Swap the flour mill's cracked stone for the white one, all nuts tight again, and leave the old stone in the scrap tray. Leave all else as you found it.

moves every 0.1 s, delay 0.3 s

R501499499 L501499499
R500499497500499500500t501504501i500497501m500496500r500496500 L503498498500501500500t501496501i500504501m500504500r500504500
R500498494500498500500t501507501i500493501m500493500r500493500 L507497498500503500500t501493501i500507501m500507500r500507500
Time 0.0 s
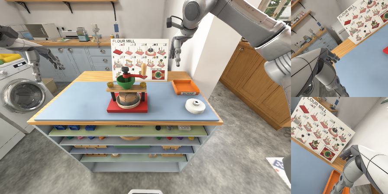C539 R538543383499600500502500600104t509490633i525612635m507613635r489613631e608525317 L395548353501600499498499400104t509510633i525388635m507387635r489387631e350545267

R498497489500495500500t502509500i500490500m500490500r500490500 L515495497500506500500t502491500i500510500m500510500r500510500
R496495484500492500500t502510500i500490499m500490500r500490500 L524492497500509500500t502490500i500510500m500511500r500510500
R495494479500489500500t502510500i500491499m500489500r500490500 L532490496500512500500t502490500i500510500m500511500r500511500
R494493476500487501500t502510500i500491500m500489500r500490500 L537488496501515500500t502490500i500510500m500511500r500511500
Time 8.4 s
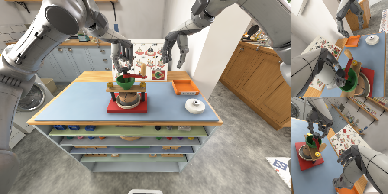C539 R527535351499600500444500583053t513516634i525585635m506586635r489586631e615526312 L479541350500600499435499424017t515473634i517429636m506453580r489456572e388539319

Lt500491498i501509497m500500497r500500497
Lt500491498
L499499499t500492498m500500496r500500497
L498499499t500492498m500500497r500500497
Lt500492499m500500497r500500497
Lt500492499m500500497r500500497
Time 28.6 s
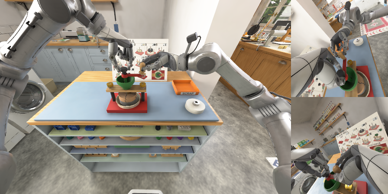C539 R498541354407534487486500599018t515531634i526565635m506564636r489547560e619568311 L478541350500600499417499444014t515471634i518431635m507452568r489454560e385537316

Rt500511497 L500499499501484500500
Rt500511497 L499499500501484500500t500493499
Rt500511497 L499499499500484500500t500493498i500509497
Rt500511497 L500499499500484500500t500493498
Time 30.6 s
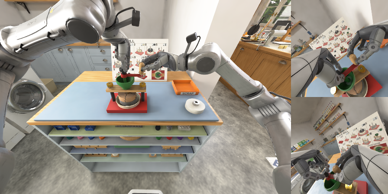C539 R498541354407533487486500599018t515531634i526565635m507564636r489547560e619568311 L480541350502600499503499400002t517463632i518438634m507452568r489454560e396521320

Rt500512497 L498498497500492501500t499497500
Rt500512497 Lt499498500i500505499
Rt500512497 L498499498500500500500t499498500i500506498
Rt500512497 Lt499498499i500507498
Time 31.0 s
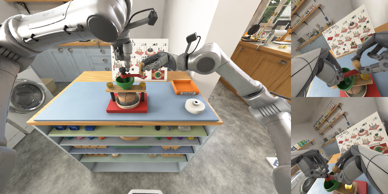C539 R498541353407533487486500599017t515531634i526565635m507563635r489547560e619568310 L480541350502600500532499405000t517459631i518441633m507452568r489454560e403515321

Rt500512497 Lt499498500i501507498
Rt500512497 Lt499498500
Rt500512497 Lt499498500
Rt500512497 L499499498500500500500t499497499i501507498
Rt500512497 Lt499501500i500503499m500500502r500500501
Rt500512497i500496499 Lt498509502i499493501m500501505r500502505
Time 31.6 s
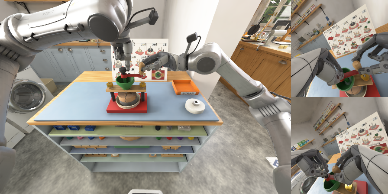C539 R498541354407533487486500599017t515531634i526565635m507563635r489547560e619568310 L481540350502600500533500405000t518457632i518442634m507452568r489454560e403515321

Rt500512497 Lt497516502i498483501m499501509r500500507
Rt500512497 Lt497516502i498481502m500501506r500502509
Rt500512497i499496499 Li498483501
Rt500512497 Li499493500m500500502
Rt500512497 Li500499500m500500502
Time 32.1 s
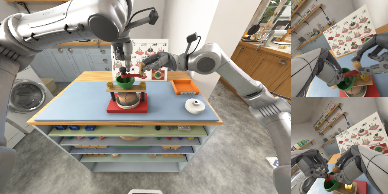C539 R499541354407534487486500599017t515531634i527565635m507563635r489547560e619568311 L481540350502600501533500406009t516468634i517433635m507453575r489455566e403515321

Rt500512497 Li500502500m499500504
Rt500512497
Rt500512497
Rt500512497
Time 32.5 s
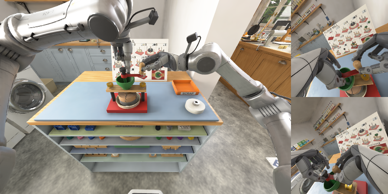C539 R499541354407534487486500599017t515531634i526565635m507563635r489547560e619568311 L481540350502600500533500405021t514475634i516422635m507453577r489456571e403515321

Rt500512497
Rt500512497
Rt500512497
Rt500512497
Rt500512497
Rt500512497
Rt500512497
Rt500512497
Rt500512497
Rt500512497
Rt500512497
Rt500512497 L499500499
Rt500512497
Rt500512497 L499499499
Rt501512497
Rt501512497
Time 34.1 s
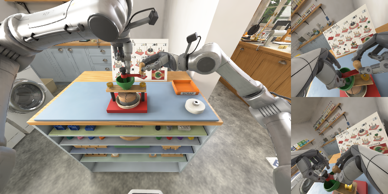C539 R499541354407534487486500599017t515531634i526565635m507563635r489547560e619568311 L481540350502600500533500405021t514475634i516423635m506454580r489456571e403515321

Rt501512497
Rt501512497 L498499499500501500500
Rt501512496 L497499500
Rt501512496 L496500500500501500500
Rt501512497 L497500500
Rt501512497 L498499500
Rt501512497 L498499500
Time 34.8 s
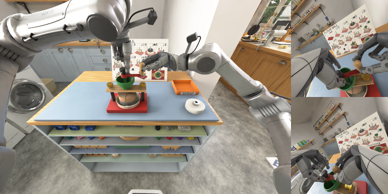C539 R499541354407534487486500599017t515531634i526565635m507563635r489547560e619568311 L480540351502600500532499405021t514475634i516423635m506454580r489456571e402515321

Rt501512497 L498499500
Rt501512497
Rt501512497
Rt501512497
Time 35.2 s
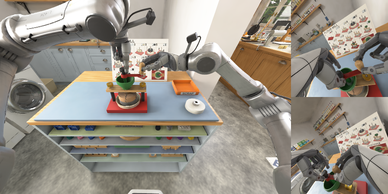C539 R499541354407534487486500599017t515531634i526565635m507563635r489547560e619568311 L479541351502600500531499405021t514475634i516423635m506454580r489456571e401516320

Rt501512497
Rt501512497
Rt501512497
Rt501512497 Lt501497500i500502500
Rt501512497 Lt501495500i500505500
Rt501512497 Lt501495500
Rt501512497 Lt501495500i500505500
Rt501512497 Lt500501500i500505500
Rt501512497 Li500505500
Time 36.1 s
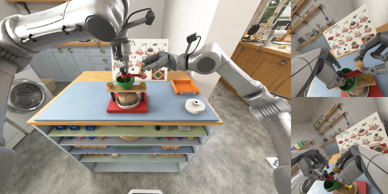C539 R499541354407534487486500599017t515531634i526565635m507563635r489547560e619568311 L479541351502600500531499405017t515472634i516425635m506454580r489456571e401516320

Rt501512497 Li500505500
Rt501512497 Li500505500
Rt501512497 Li500505500
Rt501512497
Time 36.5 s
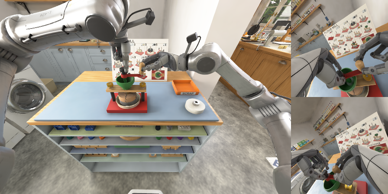C539 R499541354407534487486500599017t515531634i526565635m507563635r489547560e619568311 L479540351502600500531499405014t515472634i517431636m506453580r489456571e401516320

Rt501512497 Lt501494499i501505498
Lt501493499i501506498m500500497r500500497
Li501505498
Lt501493499i501505499m501500496r500500497
Lm501500497r500500497
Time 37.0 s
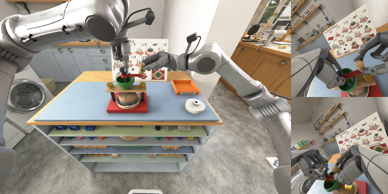C539 R499541354407533487486500599017t515531634i526565635m507563635r489547560e619568310 L479541351502600500531499405012t515471634i517435635m506453580r489456570e401516320

Li500506498m500500497r500500497
Lm500500497r500499497
Lt500493498m500500497
Lt501493498i501507498m500500497r500499498
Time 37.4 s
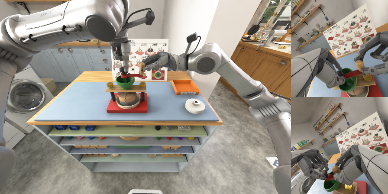C539 R499541354407534487486500599017t515531634i526565635m507563635r489547560e619568311 L479540351502600500531499405011t515471634i517435636m507453575r489456566e401516320

Lt501493498m500499498
Lm500499498
Lt501492499r500499499
Lt501492499
Lt501492499i501508498m500500499
Lt501492498r500500499
Lt501492498m500500499
Lt501491498m500500499
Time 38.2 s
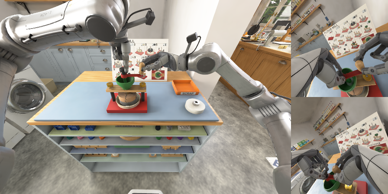C539 R499541354407533487486500599017t515531634i526565635m507563635r489547560e619568311 L479540351502600500531499405011t515470634i517435636m507452570r489454562e401516320

Lt500491498r500499499
Lt500491498i501509497m500500499
Lt501491498m500500499
Lt501491498r500500499
Lt501490497m500500499
L499499499500499500500t501490497i502509497
L499499499500496500500t501490498i502510497
L499499499500492500500t501490498
L499499498501490500500t501489498
L500499498501489500500t501488497i501510497
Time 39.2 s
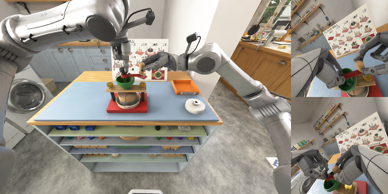C539 R499541354407534487486500599017t515531634i526565635m507563635r489547560e619568311 L479541351502600500533499406010t515470634i518436635m507452568r489453560e402515320

L500499498500490500500t501489497i501511496
L499499499500490500500t501489497
L499499499500490500500t500491498i501512496
L499498498500490500500
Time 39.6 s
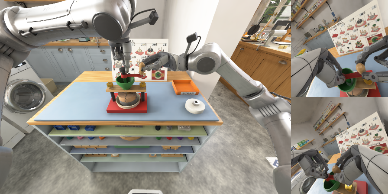C539 R498541354407533487486500599017t515531634i526565635m507563635r489547560e619568310 L479541351502600501547500412007t516467634i518436635m507452568r489453560e404509319

L499498498500490500500
L499499498500489500500
L499498499500489500500
L499498498500490500500t500494498
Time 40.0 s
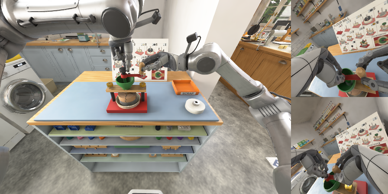C539 R498541354407533487486500599017t515531634i526565635m507563635r489547560e619568310 L479541352502600501559500419005t516465634i517438635m507452568r489453560e407504317

L499498498500490500500t500494498i502511496
L499498498500490500500t500493498i501509497
L499498498500490500500t500494498
L499498498500490500500t500494498i501509497
